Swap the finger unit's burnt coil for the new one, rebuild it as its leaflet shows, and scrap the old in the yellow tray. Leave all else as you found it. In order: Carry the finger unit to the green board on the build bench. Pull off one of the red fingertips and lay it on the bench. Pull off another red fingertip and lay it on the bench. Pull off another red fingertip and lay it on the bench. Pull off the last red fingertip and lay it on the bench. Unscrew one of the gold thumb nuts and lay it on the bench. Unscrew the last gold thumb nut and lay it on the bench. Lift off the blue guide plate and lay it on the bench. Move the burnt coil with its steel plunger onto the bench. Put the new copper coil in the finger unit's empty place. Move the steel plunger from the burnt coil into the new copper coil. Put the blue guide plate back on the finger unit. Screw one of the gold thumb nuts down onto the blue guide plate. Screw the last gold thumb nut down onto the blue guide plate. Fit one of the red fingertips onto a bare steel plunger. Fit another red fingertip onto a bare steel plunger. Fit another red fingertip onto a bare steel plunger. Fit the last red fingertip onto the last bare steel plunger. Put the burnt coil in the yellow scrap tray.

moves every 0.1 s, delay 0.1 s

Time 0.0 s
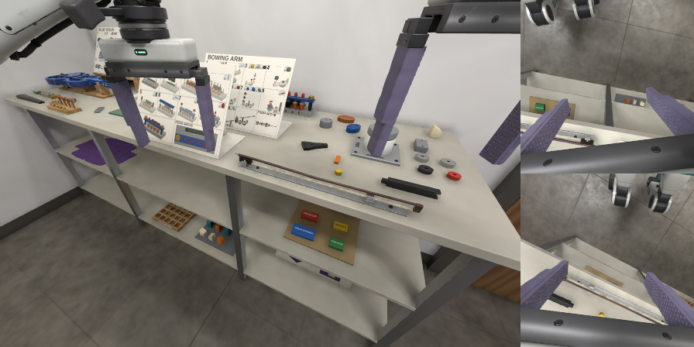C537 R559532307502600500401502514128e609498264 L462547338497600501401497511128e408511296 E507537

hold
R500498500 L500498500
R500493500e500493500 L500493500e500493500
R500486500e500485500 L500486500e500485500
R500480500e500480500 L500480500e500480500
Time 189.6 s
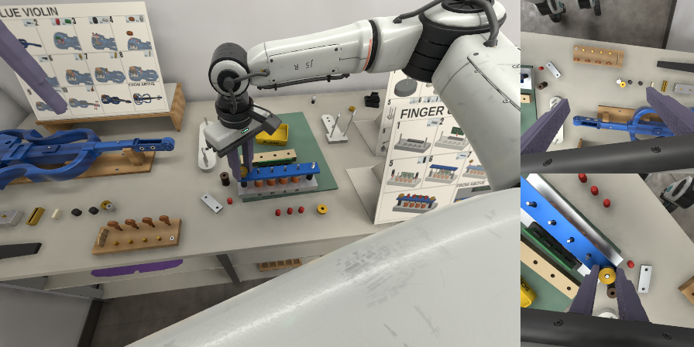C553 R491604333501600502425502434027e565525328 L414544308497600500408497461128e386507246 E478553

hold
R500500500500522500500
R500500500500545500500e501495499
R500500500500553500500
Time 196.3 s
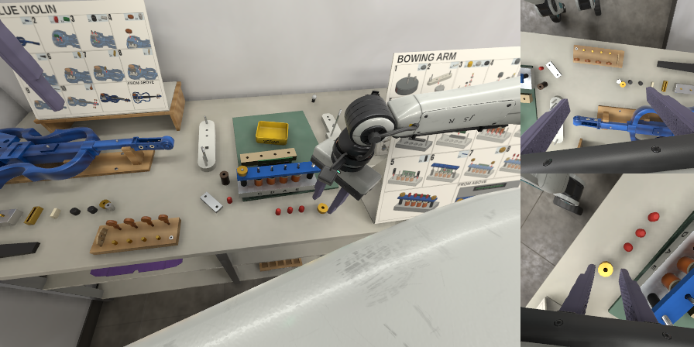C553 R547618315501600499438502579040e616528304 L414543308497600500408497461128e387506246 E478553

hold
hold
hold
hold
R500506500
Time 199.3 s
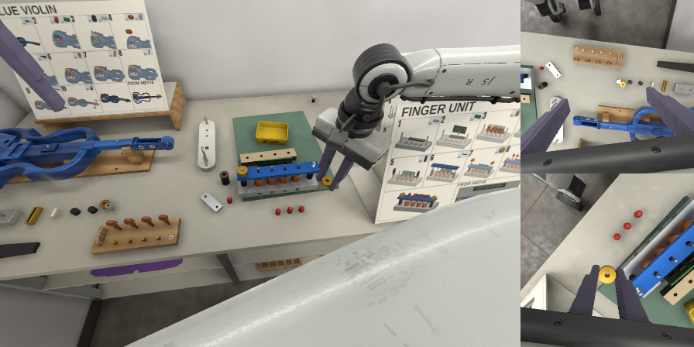C553 R545599323501600499434502575027e615523305 L414543308497600500408497461128e387506246 E478553

R489494535
R493504523
R497509510
R500507502
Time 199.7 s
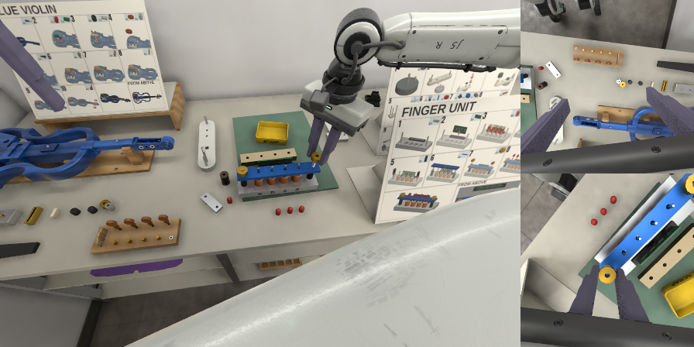C553 R540596336502600498434503575027e608520310 L414543308497600500408497461128e387506246 E478553

R500503500
hold
R500500500
hold
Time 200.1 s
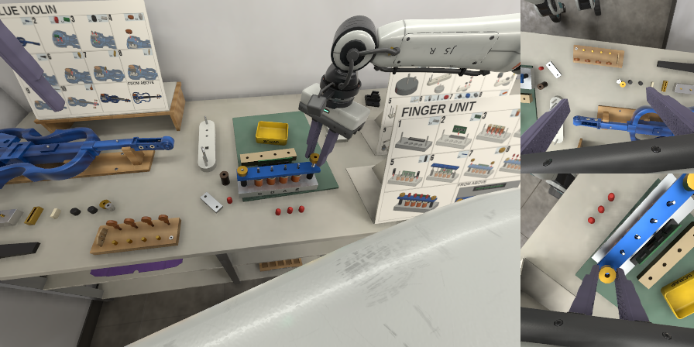C553 R540598337501600499434502575027e608521311 L414543308497600500408497461128e387506246 E478553

R500501499
R501502499
R501503499
R500504500
R500505500
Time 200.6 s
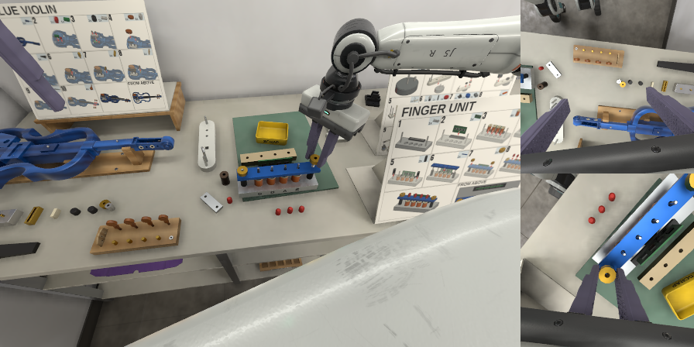C553 R540599337501600499434502575027e608521311 L414543308497600500408497461128e387506246 E478553

R500500500
hold
hold
hold
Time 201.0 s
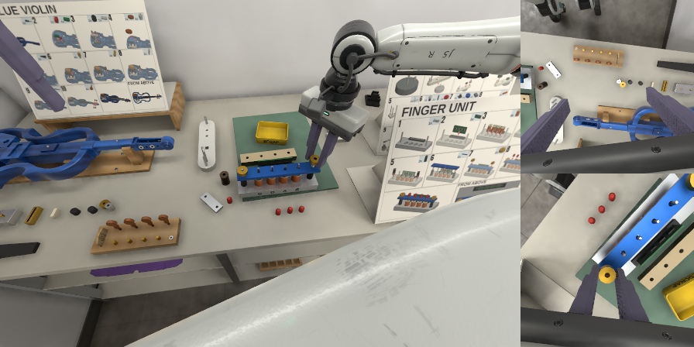C553 R540599337501600499434502575027e608521311 L414543308497600500408497461128e387506246 E478553

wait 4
R500501500
R501502501
hold
R501502502
R501501502
R501501501
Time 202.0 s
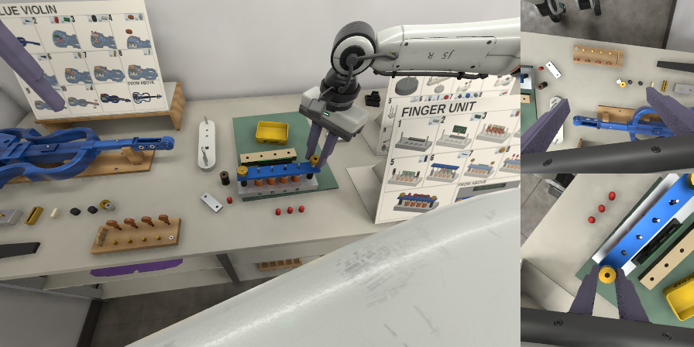C553 R540599337501600499434502576027e608522311 L414543308497600500408497461128e387506246 E478553

R501502500
R500504500
R500505500
R500505500
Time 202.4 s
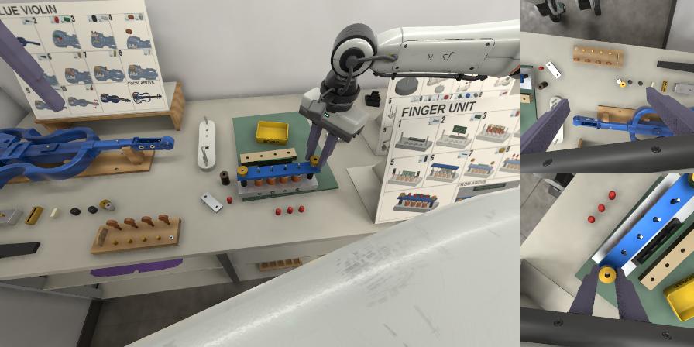C553 R541600337501600499434502575027e608522311 L414543308497600500408497461128e387506246 E478553

R500505500
R500504500
hold
hold
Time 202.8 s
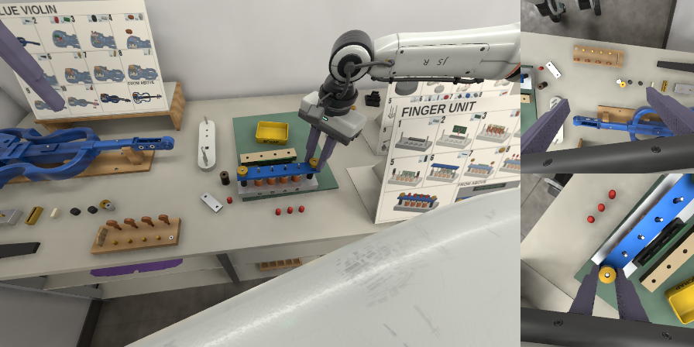C553 R541602337501600499434502575027e608523311 L414543308497600500408497461128e387506246 E478553

hold
R501501500500504500500
R501501500500523500500
R501501500500544500500
R500501500500553500500e500499500
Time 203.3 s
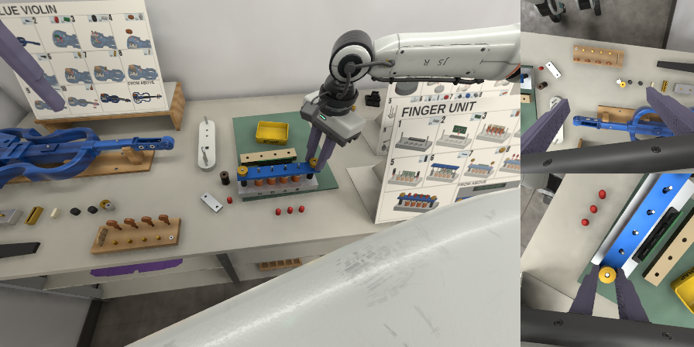C553 R540602337501600499454502589027e608523311 L414543308497600500408497461128e387506246 E478553

R500501500500555500500
R500501500500555500500
R500501500500555500500e499497500
R500501500500555500500
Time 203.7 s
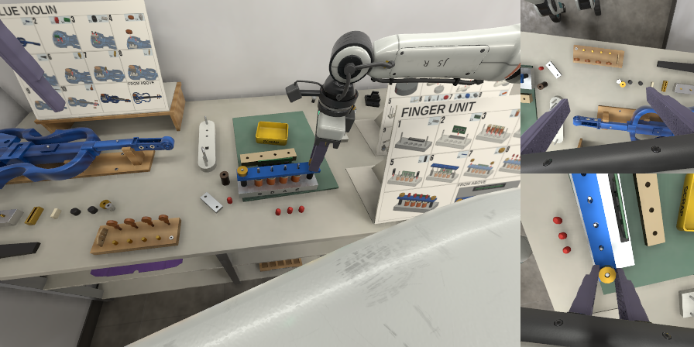C553 R539602335500600498535502594027e608523311 L414543308497600500408497461128e387506246 E478553

R500501500500554500500
R500501500500554500500
R500501500500555500500e498498501
R500501500500555500500
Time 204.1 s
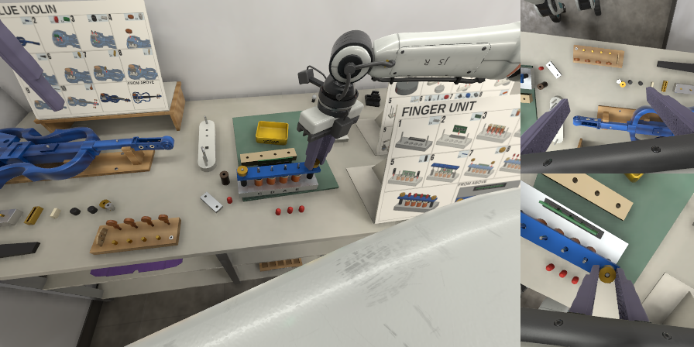C553 R538602335498600499593502538027e608522311 L414543308497600500408497461128e387506246 E478553

R500501500500555500500
R500501500500555500500
R500501500500554500500e500498500
R500501500500554500500
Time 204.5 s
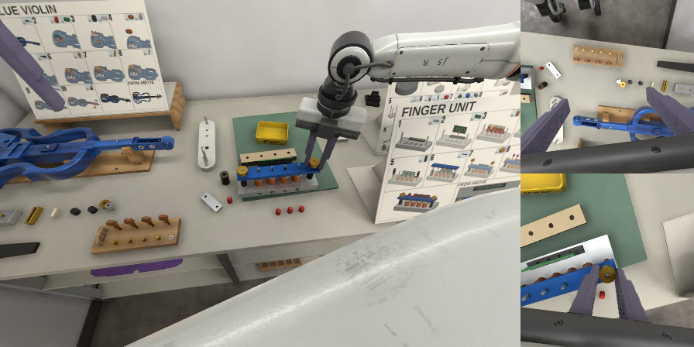C553 R536602337498600501590502457027e608522311 L414543308497600500408497461128e387506246 E478553

R500501500500555500500
R500501500500555500500e500498500
R501501500500551500500
R501501500500531500500
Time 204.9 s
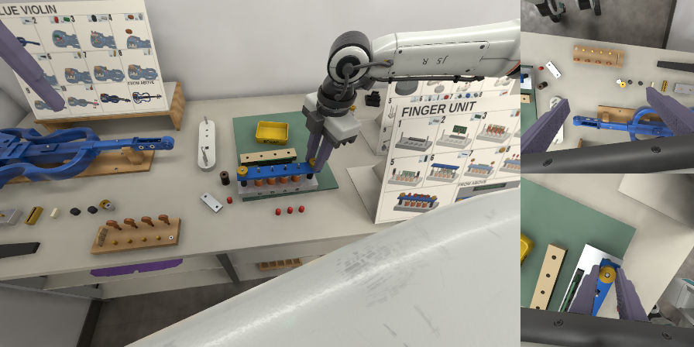C553 R536602338499600502530502405027e607521311 L414543308497600500408497461128e387506246 E478553

R501501500500511500500
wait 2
R501501500500500500515
R501501500500499500509
hold
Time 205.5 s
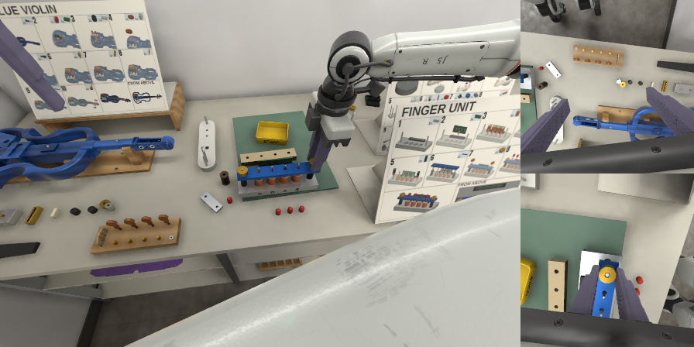C553 R537602339499600502511502401027e608521311 L414543308497600500408497461128e387506246 E478553

hold
R500501500500500500500
hold
R499500500500496500500
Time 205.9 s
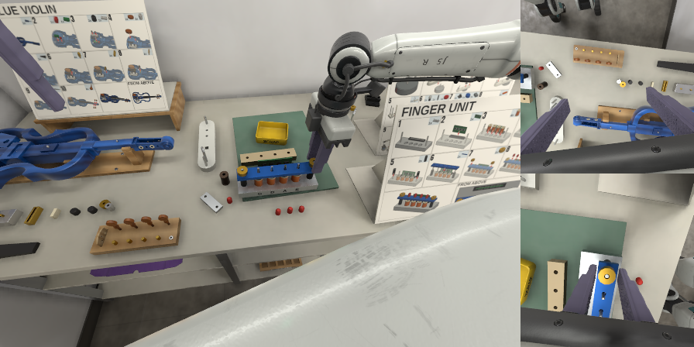C553 R537603339499600502512502401036e608521311 L414543308497600500408497461128e387506246 E478553

R500500500500477500500
R501499500500456500500e499499500
R501499500500447500500
R500500500500445500500
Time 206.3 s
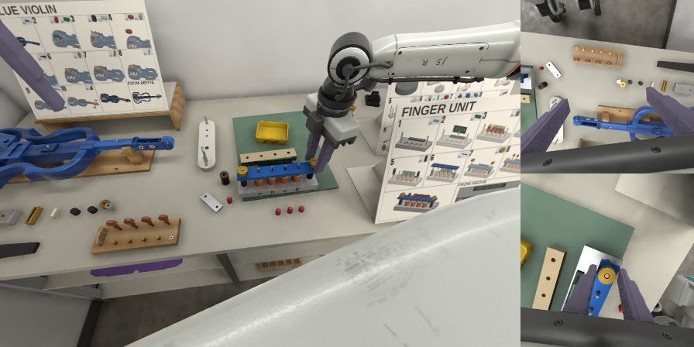C553 R537603338499600501545502411036e608521311 L414543308497600500408497461128e387506246 E478553

R500501500500445500500
R500500501500445500500e500499500
R500500500500445500500
R500500500500445500500
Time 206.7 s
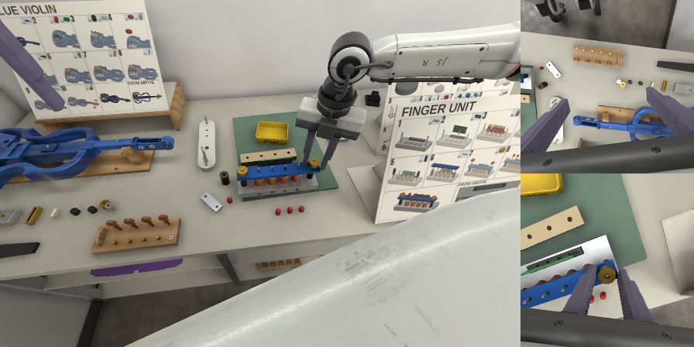C553 R537603336498600500596502473036e608522311 L414543308497600500408497461128e387506246 E478553

R500500500500445500500
R500500500500445500500e500500500
R500500500500445500500
R500500500500445500500
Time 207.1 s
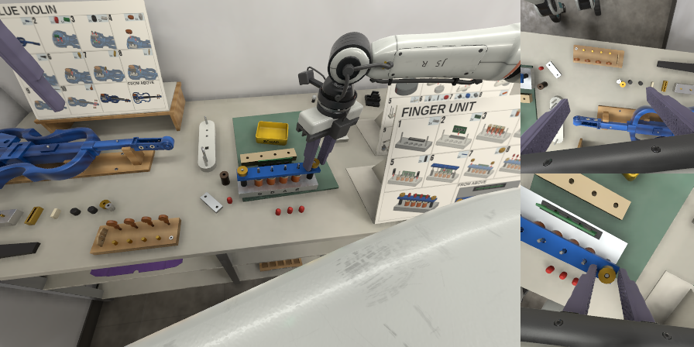C553 R538603335499600499584502553036e608523311 L414543308497600500408497461128e387506246 E478553

R501500500500446500500e501500499
R500500500500446500500
R500500500500445500500
R500500500500445500500e499498500
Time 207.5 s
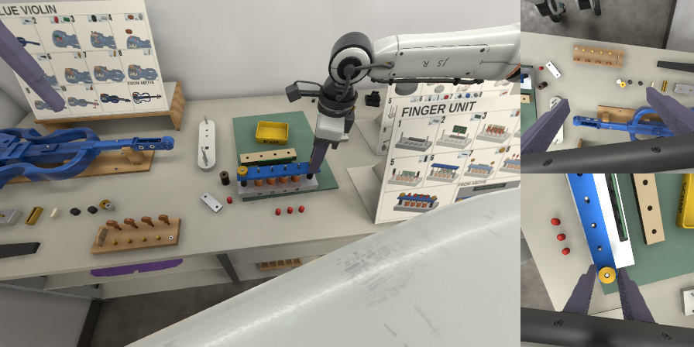C553 R540603336500600499518501598036e608523311 L414543308497600500408497461128e387506246 E478553

R500500500500445500500
R500500500500445500500
R500500500499445500500
R500500500500445500500
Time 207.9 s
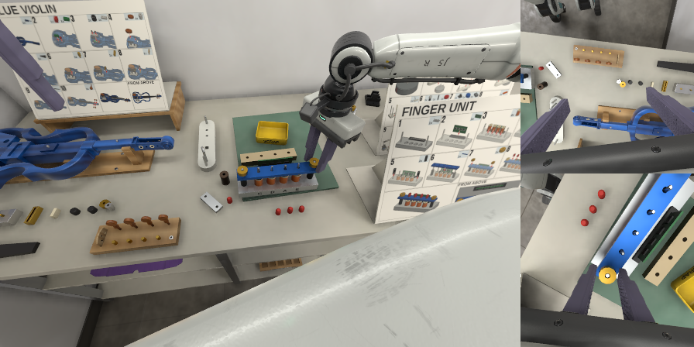C553 R541603337501600499438501579036e608523311 L414543308497600500408497461128e387506246 E478553

R500500500500445500500e498498501
R500500500500445500500
R500500500500446500500
R500500500500446499500
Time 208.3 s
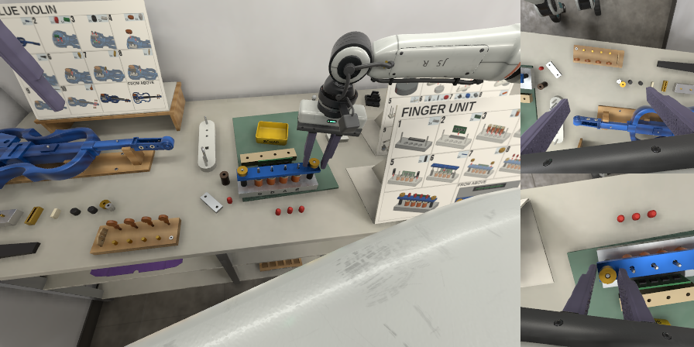C553 R540603339501600500400501507036e608523311 L414543308497600500408497461128e387506246 E478553

R500500500500445500500
R500500500500449500488e500499500
R500500500500468500500
hold
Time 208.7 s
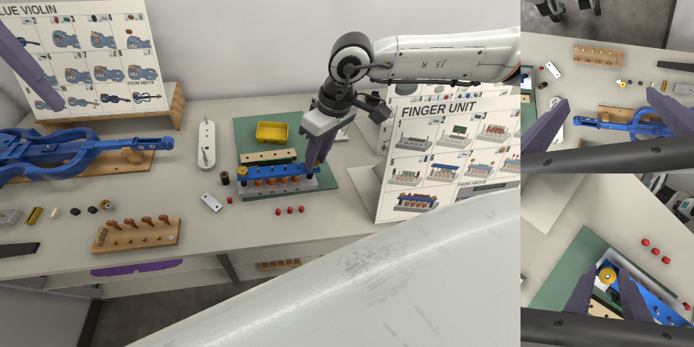C553 R539603339501600501426501433036e608524311 L414543308497600500408497461128e387506246 E478553

hold
R500500500501504500500
R500500500501523500496
R500500500500544500500
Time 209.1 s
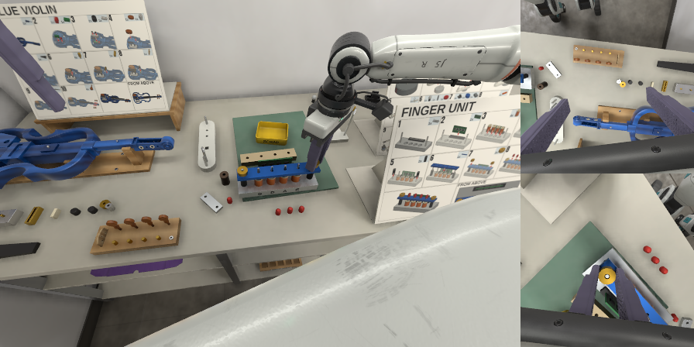C553 R538603339501600502431502427027e608524311 L414543308497600500408497461128e387506246 E478553

R500500500500553500500e500499500
R500500501500555500500
R500500501500555500500
R501500501500555500500e499497500
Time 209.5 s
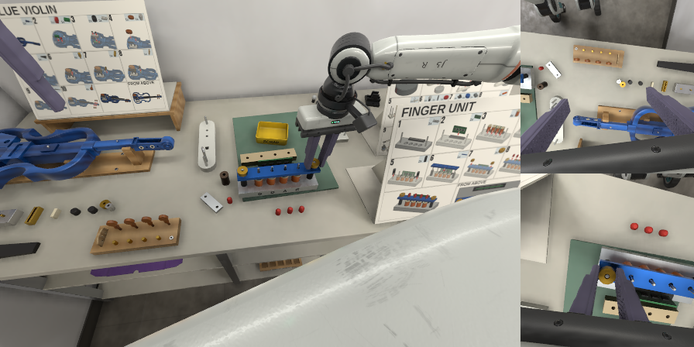C553 R540603339502600501400502493026e608524311 L414543308497600500408497461128e387506246 E478553

R501500500500555500500
R501500500500555500500
R501500500500555500500
R501500500500555500500e499497500
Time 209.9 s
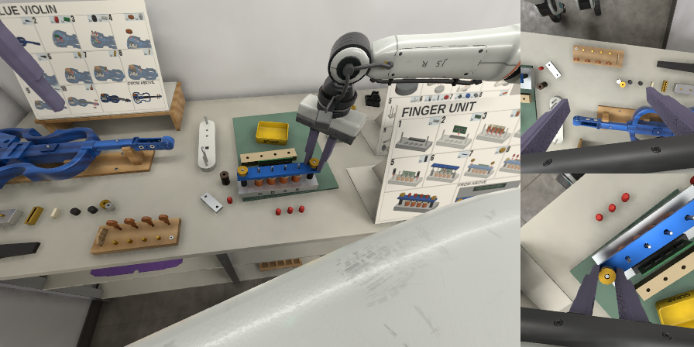C553 R540603337502600499427502569026e608523311 L414543308497600500408497461128e387506246 E478553

R501500500500555500500
R501500500500555500500
R501500500500555500500
R501500500500555500500e499497500
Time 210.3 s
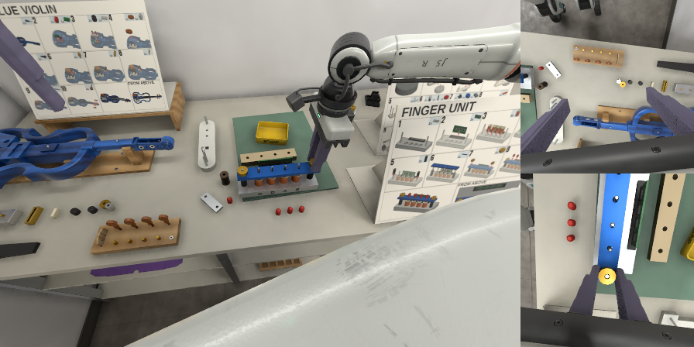C553 R540603336500600498502502600026e608523311 L414543308497600500408497461128e387506246 E478553

R501500500500555500500
R501500500500555500500
R501500500500555500500
R501500499500555500500
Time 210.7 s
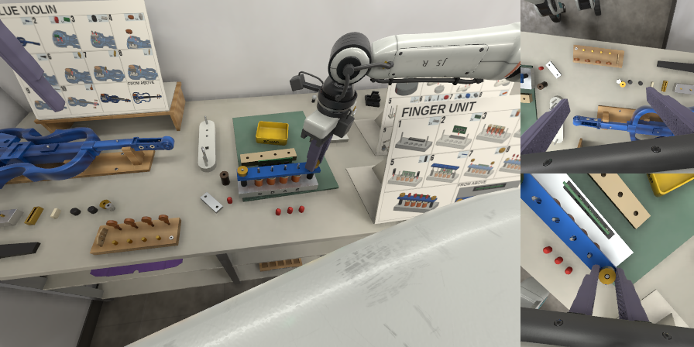C553 R538603335499600498576502565026e608522311 L414543308497600500408497461128e387506246 E478553

R501500499500555500500e499497500
R501500499500555500500
R501500499499555500500
R501500499499555500500
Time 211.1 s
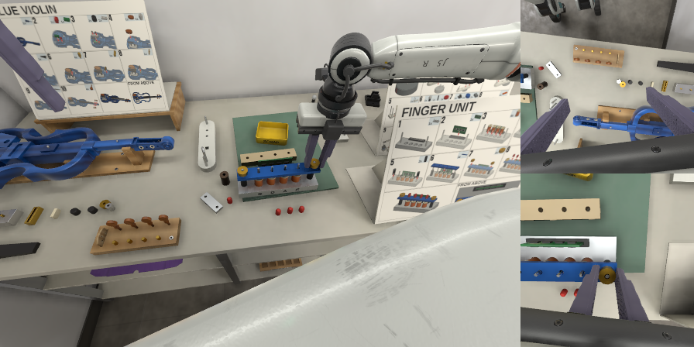C553 R537603336498600500599502488026e608522311 L414543308497600500408497461128e387506246 E478553

R500500499500555500500e499497500
R500500499500555500500
R500500500500555500500
R500500500499551500500
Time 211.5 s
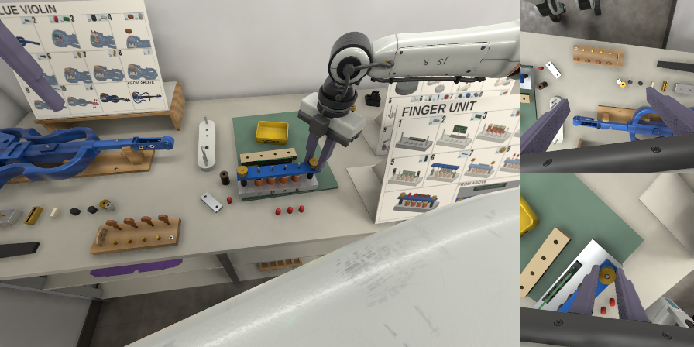C553 R537603338499600502557502418026e608521311 L414543308497600500408497461128e387506246 E478553

R500500500500531500500
R500500500500511500500
hold
hold
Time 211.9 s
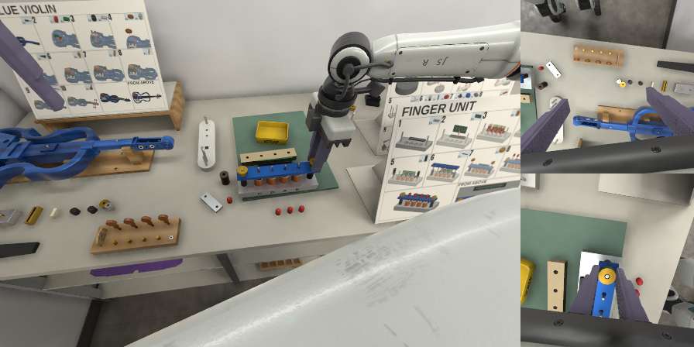C553 R537603339499600502512502401026e608522311 L414543308497600500408497461128e387506246 E478553

R500500500500500500514
R500500500500500500509
hold
hold
hold
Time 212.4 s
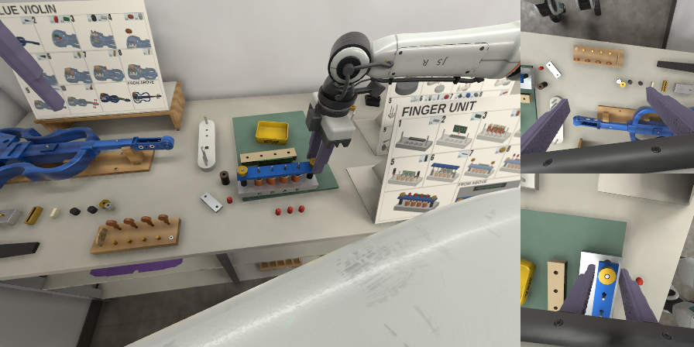C553 R537603339499600502512502401040e608522311 L414543308497600500408497461128e387506246 E478553

hold
R500500500500496500500e499495500
R500500500500477500500
R500500500500456500500
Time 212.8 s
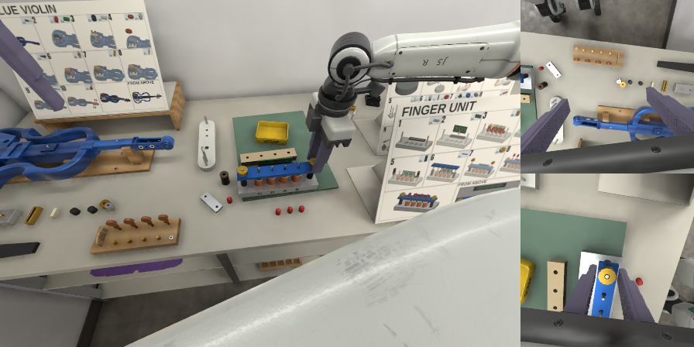C553 R537603339499600502514502401035e608521311 L414543308497600500408497461128e387506246 E478553

R500501500500447500500
R500501500500445500500
R500500500500445500500e500500500
R500499500500445500500
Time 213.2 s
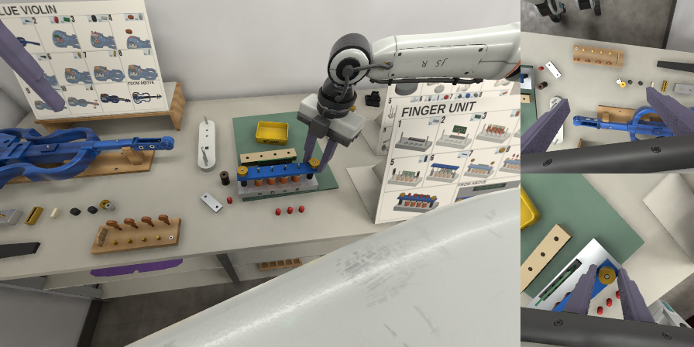C553 R536603337498600501577502436035e608522311 L414543308497600500408497461128e387506246 E478553

R500499500500445500500
R500500500500445500500e500501500
R500501500500445500500
R500500500500445500500
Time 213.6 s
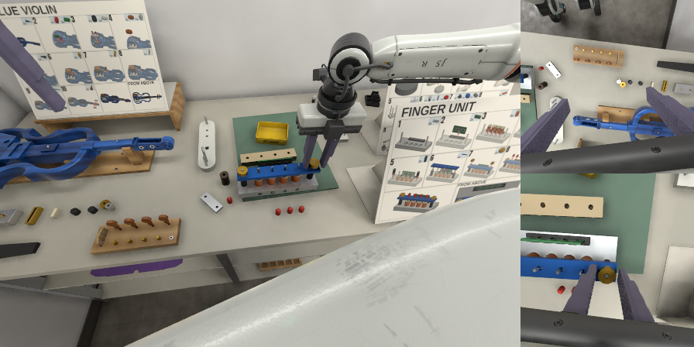C553 R537603336498600499599502514035e608522311 L414543308497600500408497461128e387506246 E478553

R500500500500446500500e500500500
R500500500500446500500
R500500500500445500500
R500500500500445500500e501498499
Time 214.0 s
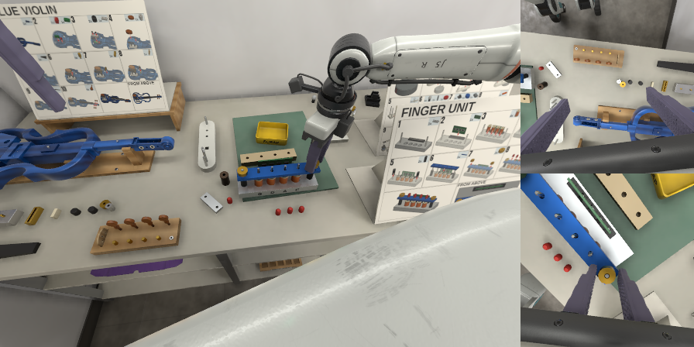C553 R539603335500600498556502583035e608523311 L414543308497600500408497461128e387506246 E478553

R500500500500445500500
R500499500500445500500
R500500500500445500500
R500500500500445500500
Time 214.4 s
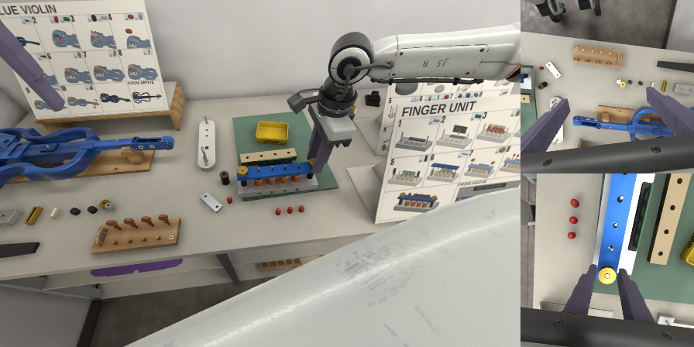C553 R540603336501600499476501597035e608523311 L414543308497600500408497461128e387506246 E478553

R500500500500446500500e498499501
R500500500500446500500
R500500500500445500500
R501501500500445499500
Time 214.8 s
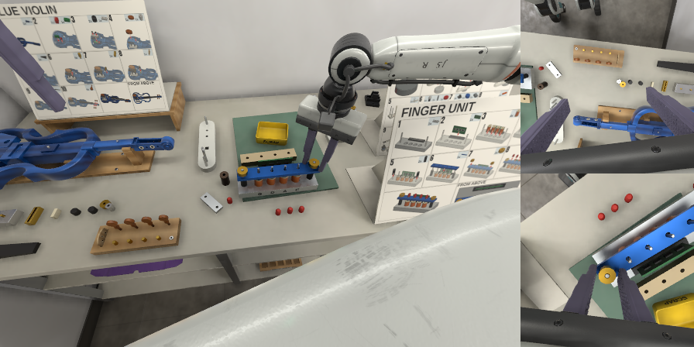C553 R540603338501600500412501548035e608523311 L414543308497600500408497461128e387506246 E478553

R500500501500445499500e499499501
R499500500500445500500
R500500500500445500500
R501500500500449500500e499497500
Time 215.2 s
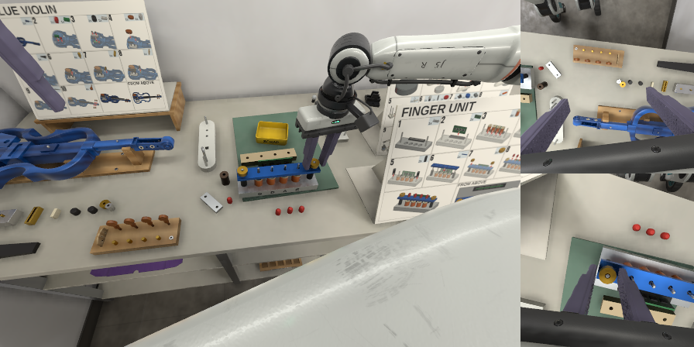C553 R539603339501600501406502467035e608524311 L414543308497600500408497461128e387506246 E478553

R500500500500469500500
R499499500500489500500
R500500499
R500500500500500500488
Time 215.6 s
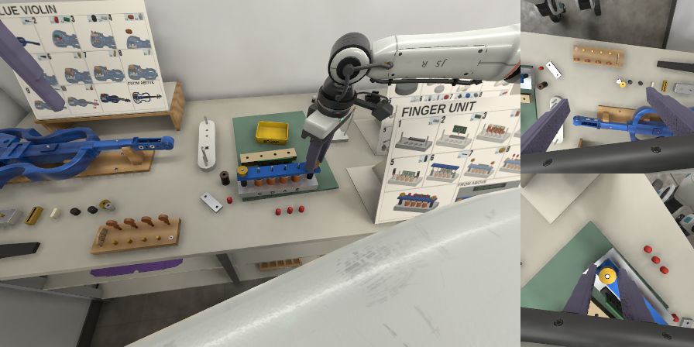C553 R538603339501600502433502426035e608523311 L414543308497600500408497461128e387506246 E478553

hold
R500500500
hold
hold
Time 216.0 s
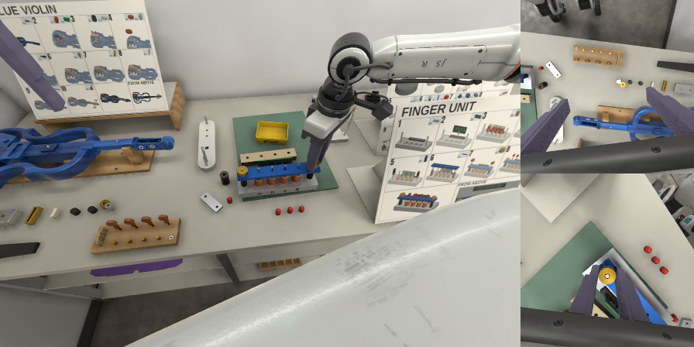C553 R538603339501600502433502426027e608523311 L414543308497600500408497461128e387506246 E478553

hold
R500500500500504500495
R500500500500523500500
R500500500500544500500
R500500500500553500500
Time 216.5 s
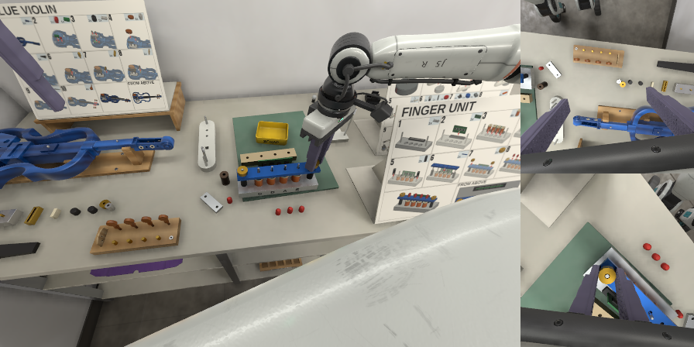C553 R539603339501600502423502437027e608523311 L414543308497600500408497461128e387506246 E478553

R500501500500555500500
R500500500500555500500e500499500
R500500500500555500500
R500500500500555500500e499496500
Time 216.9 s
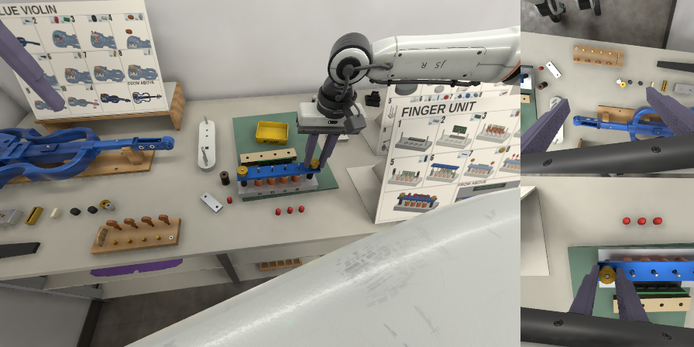C553 R540603338502600500401502514027e608524311 L414543308497600500408497461128e387506246 E478553

R500500500500555500500
R500500500500555500500
R500500500500555500500
R500500500500555500500
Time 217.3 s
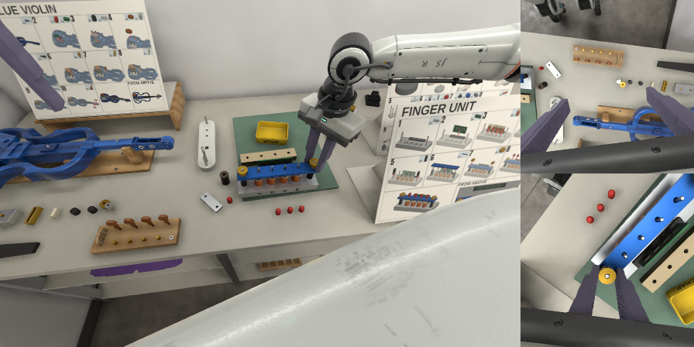C553 R540603337502600499444502583027e608523311 L414543308497600500408497461128e387506246 E478553

R501500500500555500500e499497500
R501500500500555500500
R501500500500555500500
R501500500500555500500
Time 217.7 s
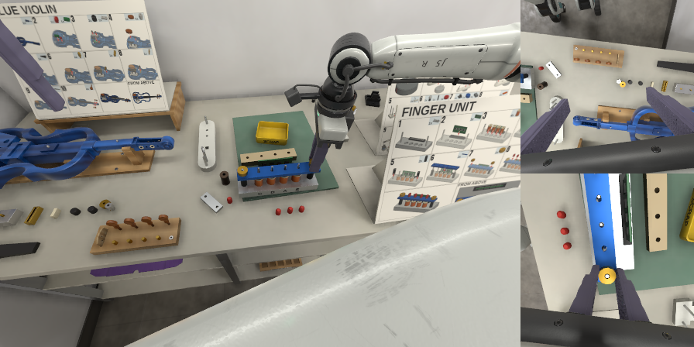C553 R539603336500600498523502597027e608522311 L414543308497600500408497461128e387506246 E478553

R501500500500555500500e499497500
R501500500500555500500
R501500500500554500500
R501500500500555500500
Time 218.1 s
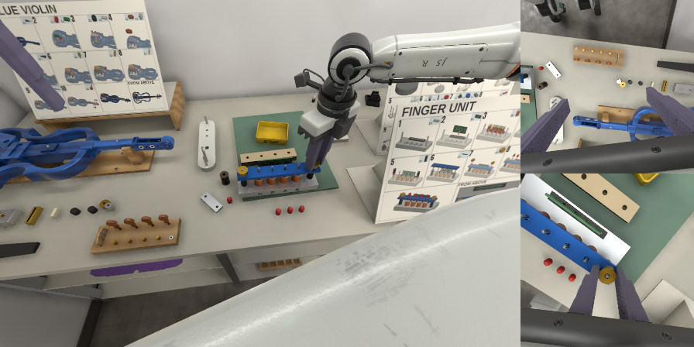C553 R538603335499600499588502548027e608522311 L414543308497600500408497461128e387506246 E478553

R501500500500555500500e499497500
R501500500500555500500
R501500500500555500500
R501500500500555500500
